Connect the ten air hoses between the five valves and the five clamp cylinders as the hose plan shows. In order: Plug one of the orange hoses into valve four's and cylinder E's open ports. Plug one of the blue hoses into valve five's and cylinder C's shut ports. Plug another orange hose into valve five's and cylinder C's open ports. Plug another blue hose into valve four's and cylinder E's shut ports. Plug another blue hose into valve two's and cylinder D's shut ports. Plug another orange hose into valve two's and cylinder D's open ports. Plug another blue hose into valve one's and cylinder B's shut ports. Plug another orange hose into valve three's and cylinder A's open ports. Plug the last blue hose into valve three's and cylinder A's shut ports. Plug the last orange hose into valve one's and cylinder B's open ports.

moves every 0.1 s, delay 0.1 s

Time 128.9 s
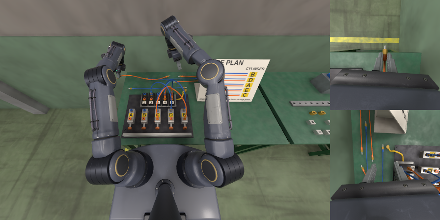C561 R521620400530595503512500401046e542575330 L409652410467594502507500600010e433582331 E500560

R498499498
hold
hold
R503503502501497498500 L506499498
R506508507501494496500 L513500497500499499500
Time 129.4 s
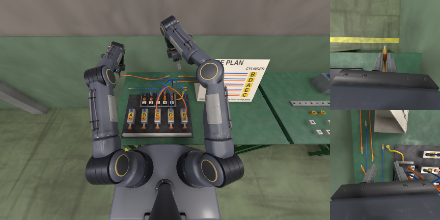C561 R521620400530595504513500401046e542575330 L408652410467594502506500600010e433582331 E500560

R509515514501490494500 L524502497500499498500
R512522521503486491500 L534503497500499497500
R515530528505481487500 L545503498500499496500
R518535533506477485500 L553504498500499495500
R520540537508474484500 L557505498500499495500
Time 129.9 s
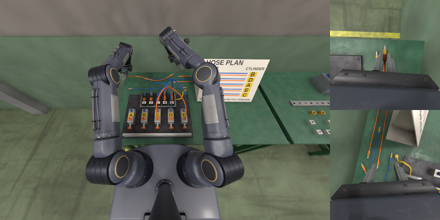C561 R526631410543589517537500407046e541580332 L425654409471596502505500600010e438580331 E500560

R520541539510474484500 L554505497499499495500
R519541538511475486500 L546504497499499495500
R518539536511477488500e515520507 L536502498
R516537531510480491500 L525502498500500498500
R514535526508484493500 L516501498500500498500
